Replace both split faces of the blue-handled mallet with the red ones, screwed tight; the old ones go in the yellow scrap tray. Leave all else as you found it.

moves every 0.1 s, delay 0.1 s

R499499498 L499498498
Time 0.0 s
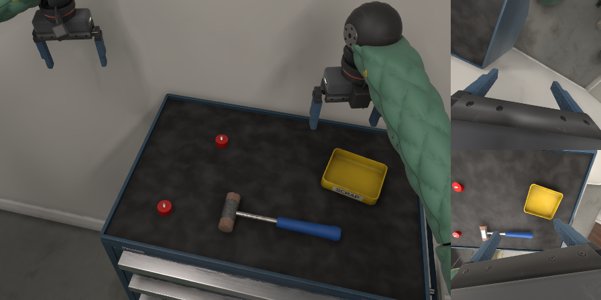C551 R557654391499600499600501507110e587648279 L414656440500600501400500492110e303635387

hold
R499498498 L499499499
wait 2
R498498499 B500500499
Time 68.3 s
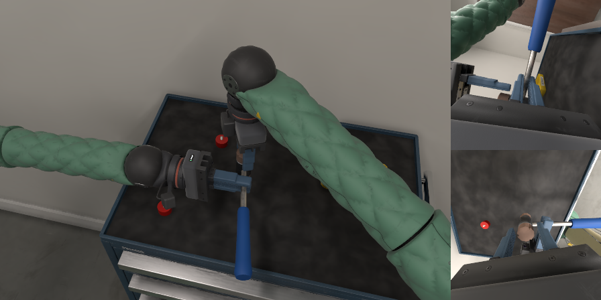C551 R507667381500600501519501402046e583643285 L511674369598499479501600499010e336689406

hold
R498499500500500500496
hold
R499499499500500500496
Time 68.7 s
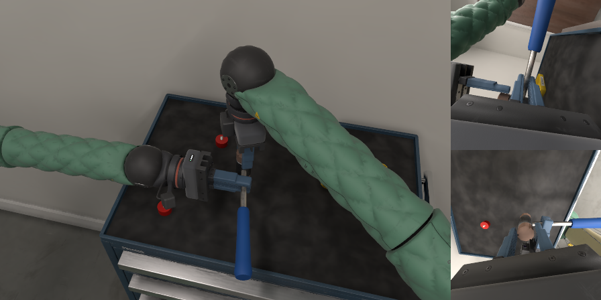C551 R507667381501600501519501402038e583643285 L511674369598499479501600499010e336689406

R499498499
R498498499500500500496
hold
R498498499500500500496
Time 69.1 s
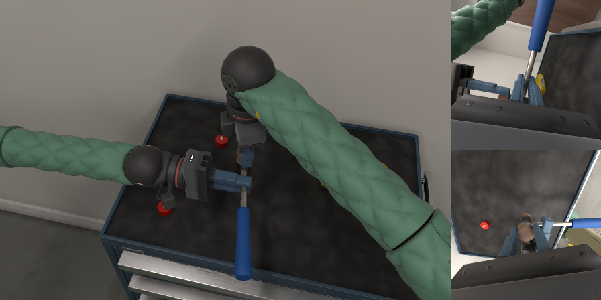C551 R507667381501600501519501402030e583643285 L511674368598499479501600499010e336689405

hold
R499498499500500500496
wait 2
R498498499
hold
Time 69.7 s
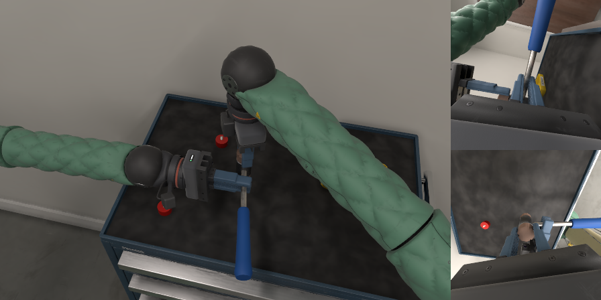C551 R507667381501600501519501402030e583643285 L511674368598499479501600499010e336689406

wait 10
R498498499500497500500
R498498499500491500500
R498498499500486500500
R499498499500484500500
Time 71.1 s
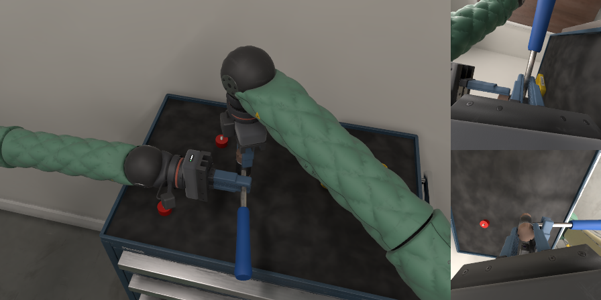C551 R507667381500600501526501404030e583643285 L511674368598499479501600499010e336689405

R499498499500484500500
R499498499500484500500
R498498499500484500500
R498498499500484500500
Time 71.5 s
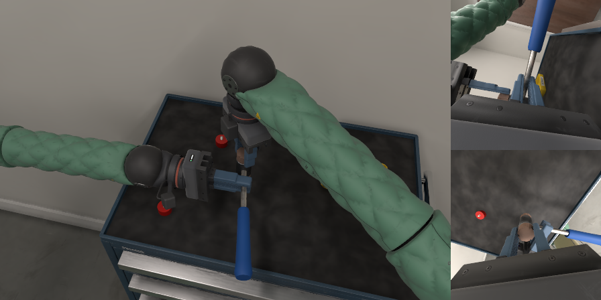C551 R508667380500600501548501412030e583644285 L511674368598499479500600499010e336689406

R498498499499483500500
R498498499499483500500
R498498499500484500500
R499498499500484500500
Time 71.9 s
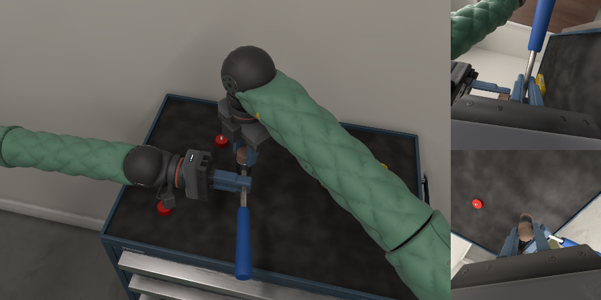C551 R508667380500600501567501426030e583644285 L511674368598499479500600499010e336689406

R499498499499484500500
R499498499499484500500
R498498499500484499500
R498498499500484499500
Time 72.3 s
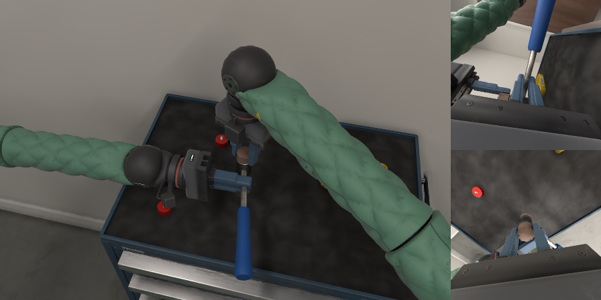C551 R508667380500600501582501443030e583645285 L511674368598499479500600499010e336689406

R498498499499484500500
R499498499499484500500
R499498499500486500500
R499498499500492500500
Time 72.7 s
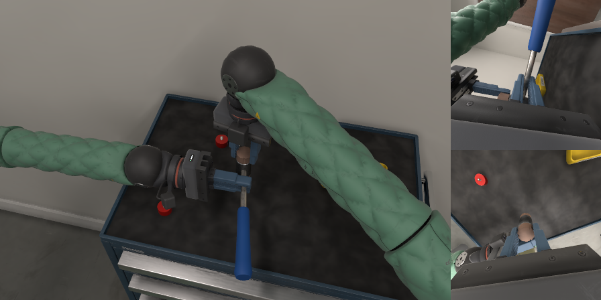C551 R508667380500600501593501463030e583645285 L511674369598499479501600499010e336689406

hold
hold
hold
R498498499500492499500
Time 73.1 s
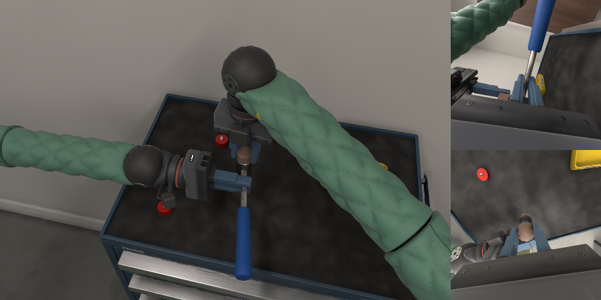C551 R508667380500600501594501467030e583645285 L511674368598499479500600499010e336689406

R498498499500483499500
R499498499499477500505
R499498499499476500500
R499498499499475499500
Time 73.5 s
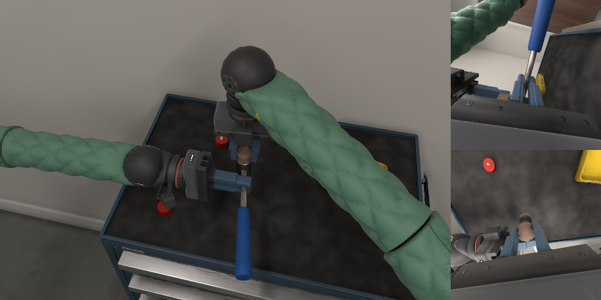C551 R508667380500600500600500495030e583646285 L511674368598499479500600499010e336689406

R498498499500476499500
R498498499500483500500
hold
hold
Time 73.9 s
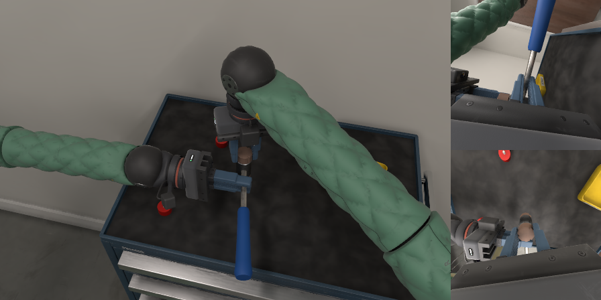C551 R509667380500600500598500519030e583646285 L511674368598499479500600499010e336689406

hold
hold
R498498499500500500517
hold
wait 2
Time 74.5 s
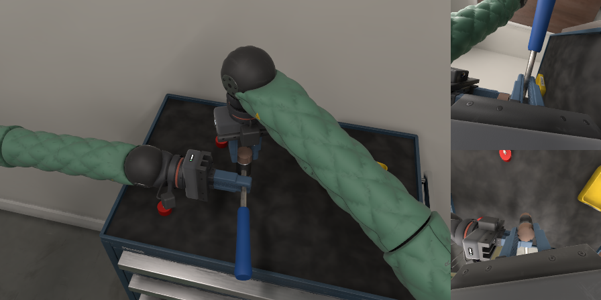C551 R509667380500600500598500519047e583646285 L511674369598499479500600499010e336689406

hold
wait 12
R499499499500505500500
R499499499500517500500
R499498500500527500500
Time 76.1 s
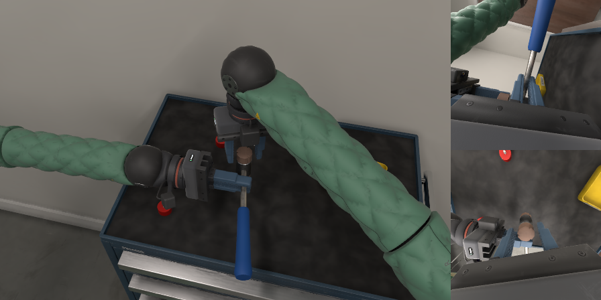C551 R509667380499600500599501513047e583646285 L511674369598499479501600499010e336689406

R498498500501532500500
R498498499501533500500
R499498498500533500500
R499498499500533500500
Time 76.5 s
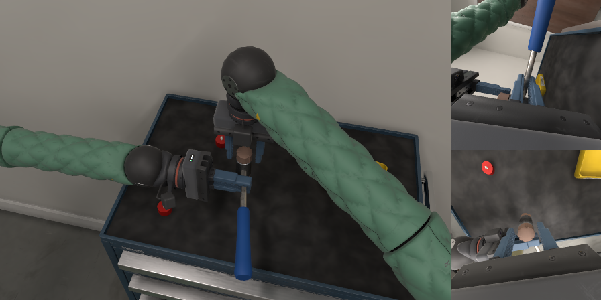C551 R508667380500600501595501469047e583646285 L511674369598499479501600499010e336689406

R498498500500533500500
R498498500501532500500
R498498499501532500500
R498499499500532500500
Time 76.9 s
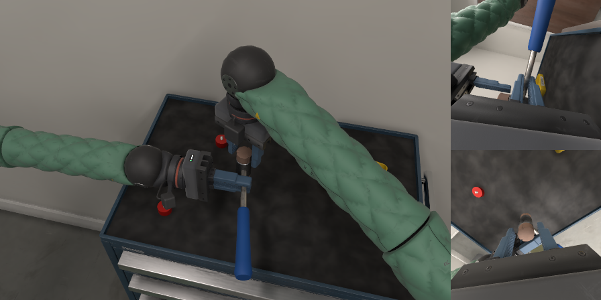C551 R508667380500600502571501430047e583646285 L511674369598499479501600499010e336689406

R498499499500532500500
R498498499500533500500
R499498499501533500500
R499498499501532500500
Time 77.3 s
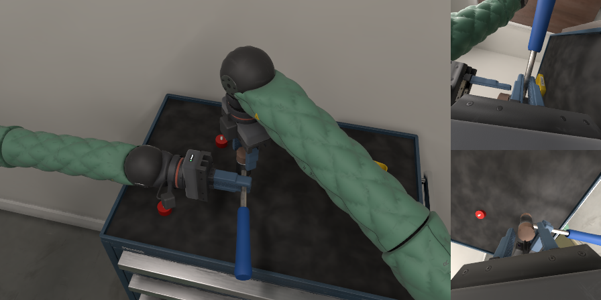C551 R507667381500600501532501405047e583647286 L511674369598499479501600499010e336689406

R499499499501532500500
R498498499500533500500
R498498500500533500500
R498498500500532500500
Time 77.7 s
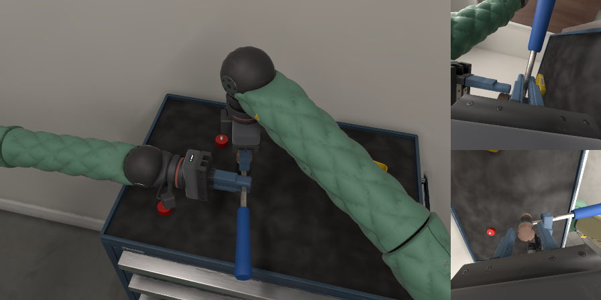C551 R507667381501600502486502401047e582647286 L511674368598499479501600499010e336689406

R499499499500532500500
R499499499501533500500
R499498499501533500500
R498498499500533500500
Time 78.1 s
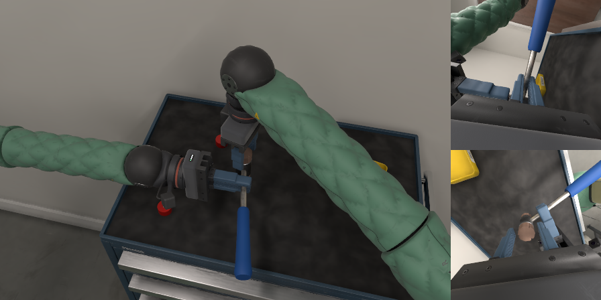C551 R508667382502600502443502418047e582647286 L511674369598499479501600499010e336689406

R498498499500532500500
R498499499500533500500
R498498499501533500500
R498498499501533500500
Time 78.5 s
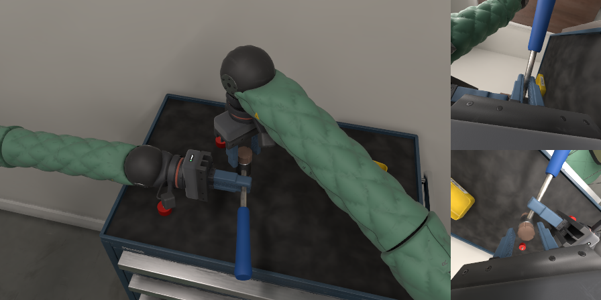C551 R508667382502600501412502452047e582648286 L511674369598499479501600499010e336689406

R499498499500528500500
R499499499500515500500
R499498499500505500500
R498498499
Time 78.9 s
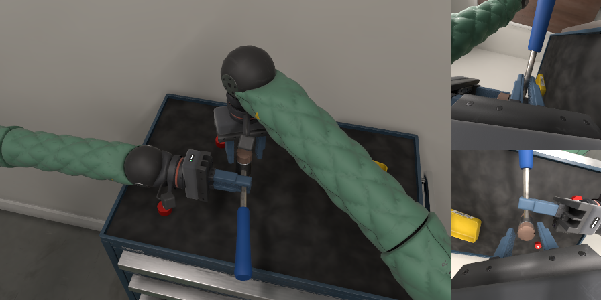C551 R509667382502600501402502481047e582648286 L511674369598499479501600499010e336689406

hold
hold
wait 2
R498498500500500499496
hold
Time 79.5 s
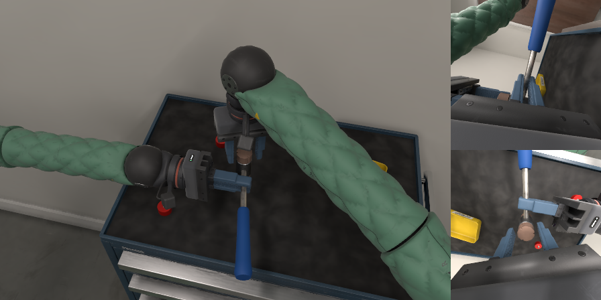C551 R508667382502600501402502481047e582648286 L511674369598499479501600499010e336689406

R498498500500500500500
R499499499500500500496
hold
R499498499500500500496
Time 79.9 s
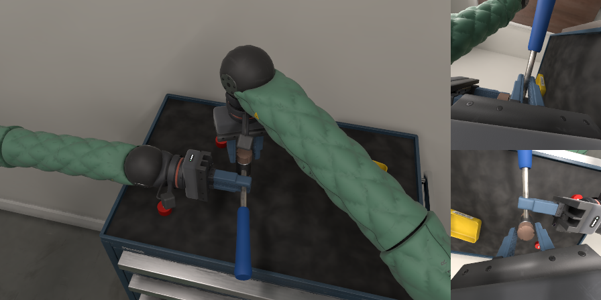C551 R509667382502600501402503481039e582648286 L511674369598499479501600499010e336689406

hold
R498498499500500500496
hold
R498498499500500500496
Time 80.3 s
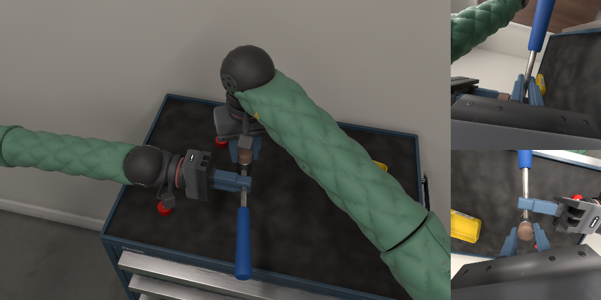C551 R508667382502600500402502481031e582648286 L511674369598499479501600499010e336689406

hold
R499498499500500500496
hold
hold
R498498499500500500505
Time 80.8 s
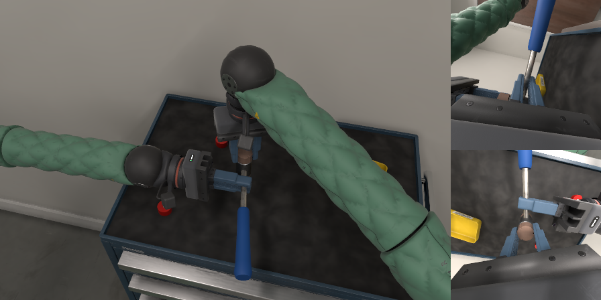C551 R508667382502600500402502481030e582648286 L511674368598499479500600499010e336689406

hold
hold
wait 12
R499498499500494499500
R499498499500479499500
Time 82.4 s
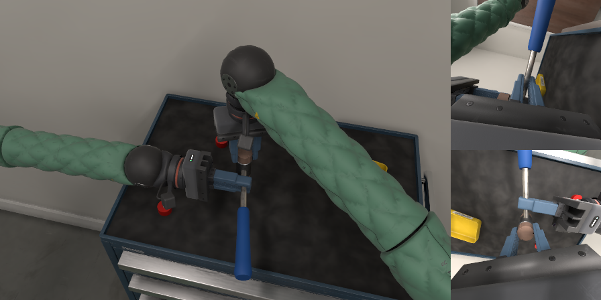C551 R508667382502600501402502479030e582648286 L511674368598499479501600499010e336689406

R498498499500465500500
R498498499500459500500
R499498499500458500500
R499498499499457499500
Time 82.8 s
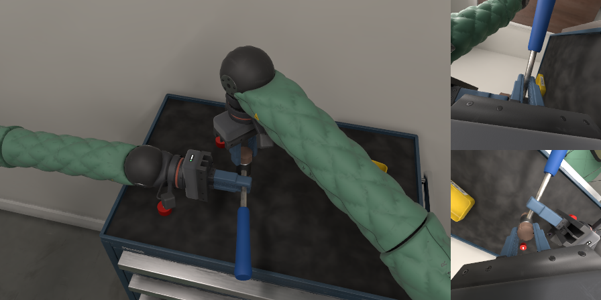C551 R508667382502600502427502432030e582648286 L511674368598499479500600499010e336689406

R499498500499458499500
R499498500499458499500
R499498499499458500500
R498498499499458500500
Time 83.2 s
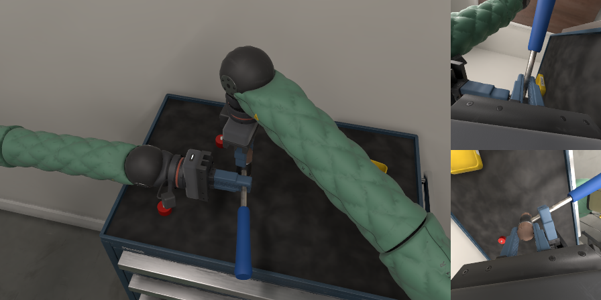C551 R507667382501600502479502402030e582649286 L511674369598499479500600499010e336689406

R498498499499459500500
R498498499499458499500
R498498499499458499500
R499498499499458499500
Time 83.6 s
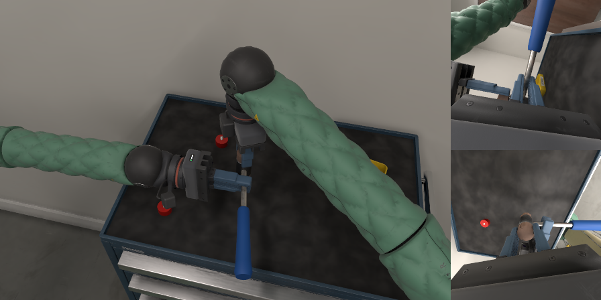C551 R507667381500600502537502407030e582649286 L511674369598499479501600499010e336690405

R499498499499459500500
R499498499499458500500
R498498498499457499500
R498498498499458499500
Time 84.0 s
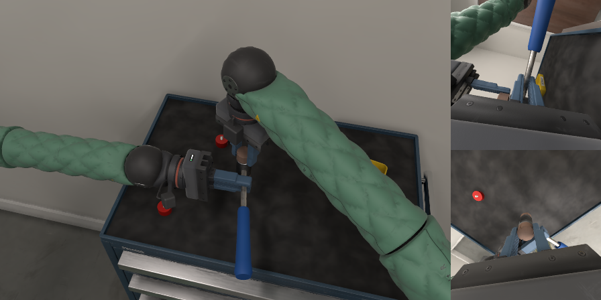C551 R508667380499600502583501444030e582650286 L511674369598499479501600499010e336690405

R498498499499458499500
R498498499499458499500
R499498499499457499500
R499498499499463499500
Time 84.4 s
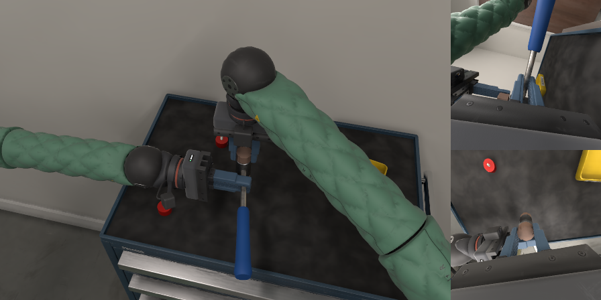C551 R508667379499600501600501500030e582650286 L511674369598499479501600499010e336690405

R499498499499479499500
R498498499
hold
R498498499500500500500
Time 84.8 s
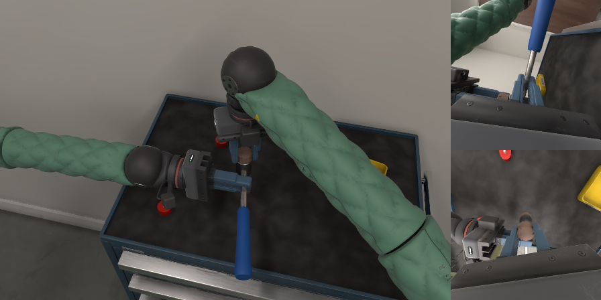C551 R509667379500600500598500519030e582651286 L511674369598499479501600499010e336690405

hold
hold
hold
Re499499503
hold
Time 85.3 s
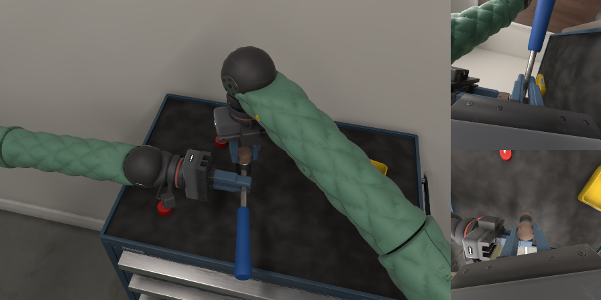C551 R509667379499600500598500519030e582650286 L511674369598499479501600499010e336690405

R499497499e500494501
hold
R498498499
L498499499
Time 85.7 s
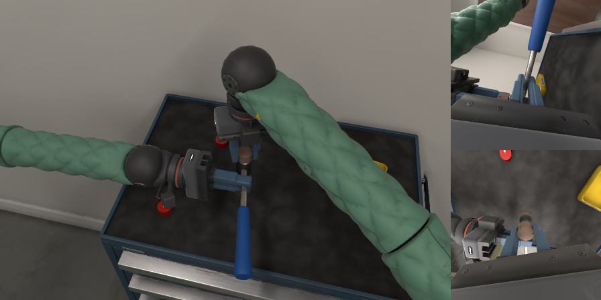C551 R509667379500600500598500519030e582648285 L511674368598499479501600499010e336689405

hold
R499498499
hold
hold
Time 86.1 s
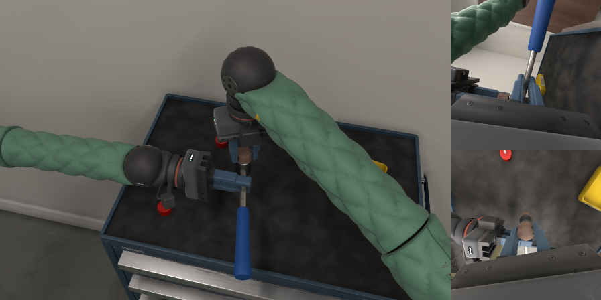C551 R509667379499600500598500519030e582648285 L511674369598499479501600499010e335689406

hold
hold
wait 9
R498498499500500500517
hold
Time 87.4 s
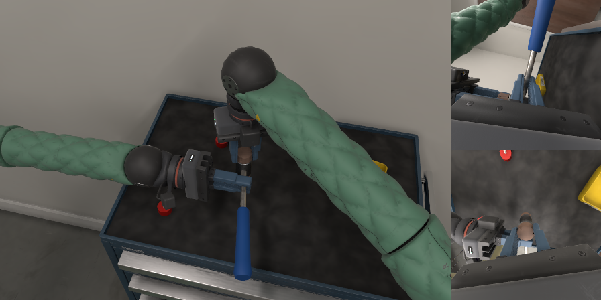C551 R509667379499600501598501519031e582648285 L511674369598499479501600499010e335689406

hold
hold
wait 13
R499499499500503500500
R499499500500514500500
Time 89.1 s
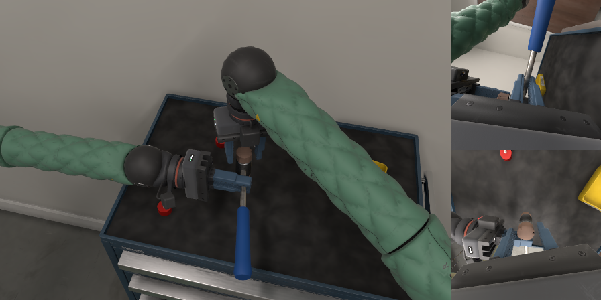C551 R508667379499600500598501518047e582648285 L511674369598499479501600499010e335689405

R499498500501526500500
R499498500501532500500
R499498499500533500500
R498498499500533500500
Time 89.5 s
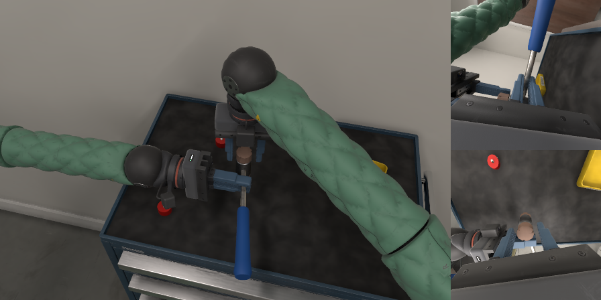C551 R508667380499600501599501483047e582648285 L511674369598499479501600499010e335689405

R498498500500532500500
R498498500500533500500
R499499499500533500500
R499499499501532500500
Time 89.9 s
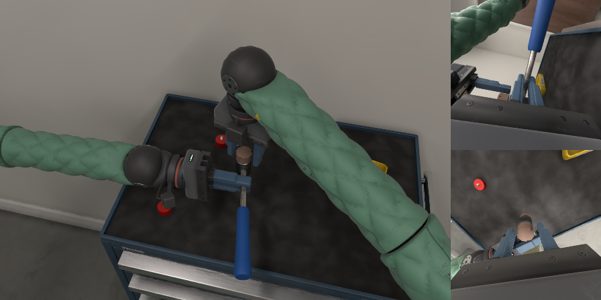C551 R508667380500600501580501440047e582649286 L511674369598499479501600499010e335689405

R499498499501532500500
R498498499500533500500
R498498499500533500500
R498499500500533500500
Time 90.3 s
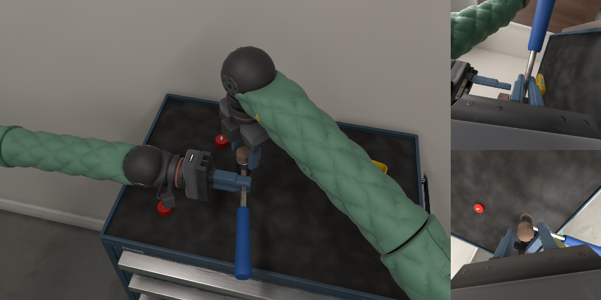C551 R507667380500600502545501411047e582649286 L511674369598499479501600499010e335689405

R498498499501532500500
R498498499501532500500
R498498499500532500500
R498499499500532500500
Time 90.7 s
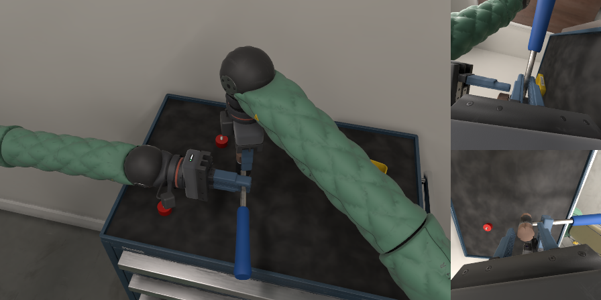C551 R507667381501600502500502400047e582649286 L511674369598499479501600499010e335689405

R498499499500532500500
R499498499501533500500
R499498500501532500500
R498498499501533500500
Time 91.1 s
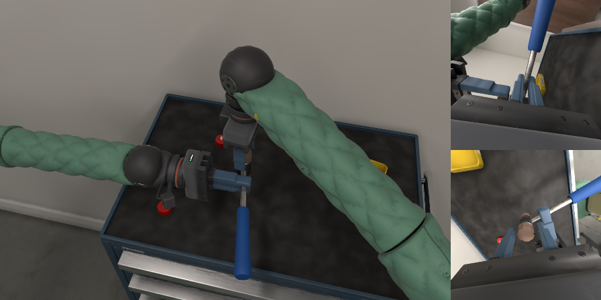C551 R508667382502600502455502411047e582650286 L511674369598499479501600499010e335689405

R498498499500532500500
R498498499500532500500
R498498499500533500500
R498498499500533500500
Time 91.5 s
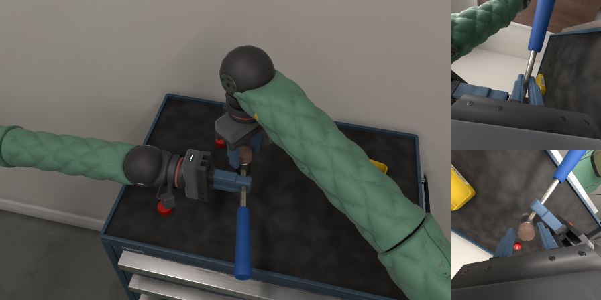C551 R508667382502600501420502440047e582650287 L511674369598499479501600499010e335689405

R498498499501532500500
R498498499501529500500
R499498499500518500500
R499498499500507500500
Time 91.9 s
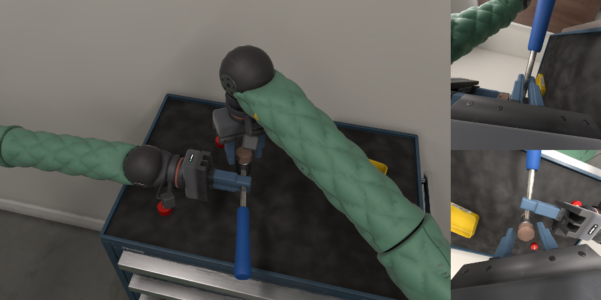C551 R508667382502600501402502479047e582650287 L511674369598499479501600499010e335689405

hold
hold
hold
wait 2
R498498500500500500496
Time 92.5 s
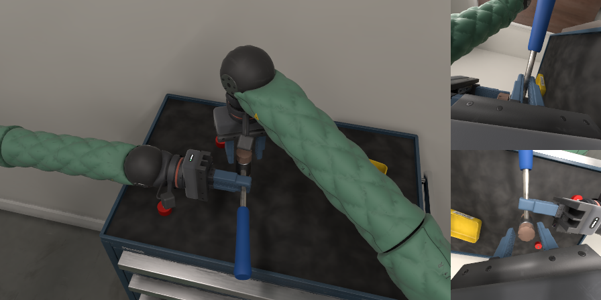C551 R509667382502600500402502481047e582650287 L511674369598499479501600499010e335689405

hold
hold
R499499499500500499496
hold
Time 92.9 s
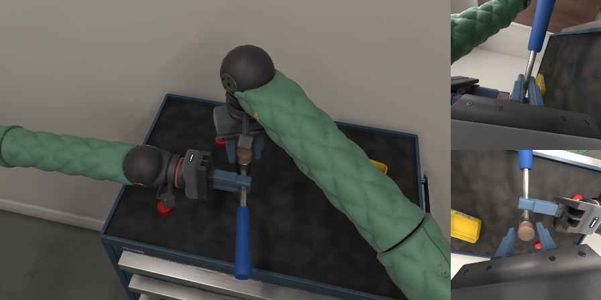C551 R509667382503600500402503481039e582650287 L511674369598499479501600499010e335689405

R498498499500500500496
hold
R498498499500500500496
hold
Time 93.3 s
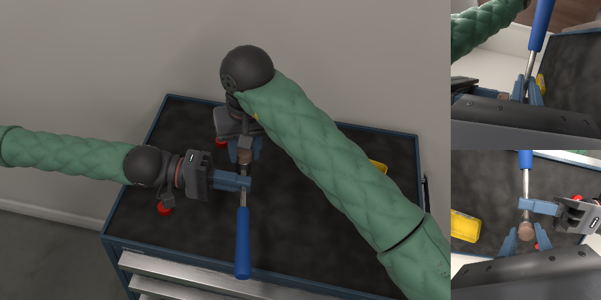C551 R508667382503600500402503481031e582650287 L511674369598499479501600499010e335689406

R499498499500500500496
hold
R499498499500500500496
L498497499
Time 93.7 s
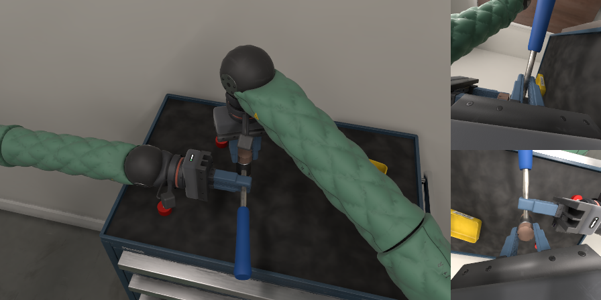C551 R508667382502600500402502481030e582650287 L511674369598500479500600499010e336688406

hold
R498499500500500500505
hold
hold
R499498499
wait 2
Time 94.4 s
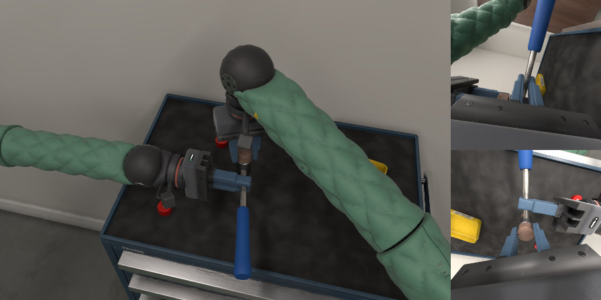C551 R508667382502600500402502481030e582650287 L511674369598500479500600499010e336688406

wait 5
R498498499
hold
hold
hold
R498499499500496499500
R499499499500482499500
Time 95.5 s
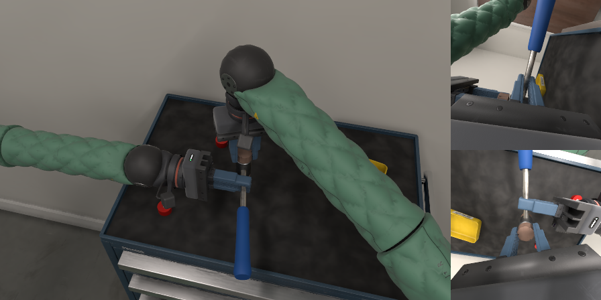C551 R508667382502600500402502481030e582650287 L511674369598499479500600499010e335689406

R499498499500467500500
R499498499500460500500
R498498499500458500500
R498499499499458499500
